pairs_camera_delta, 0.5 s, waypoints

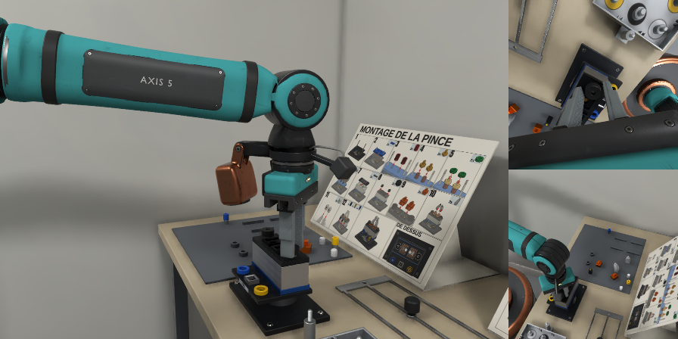R 59 117 647, 1 98 20, -43 19 -88, 30. Camera 364, -1 -98 -19

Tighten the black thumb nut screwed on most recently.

position x=+0 y=+0 z=+0 rotation rx=-0.8 ry=-27.2 rz=-5.3 grip=-30
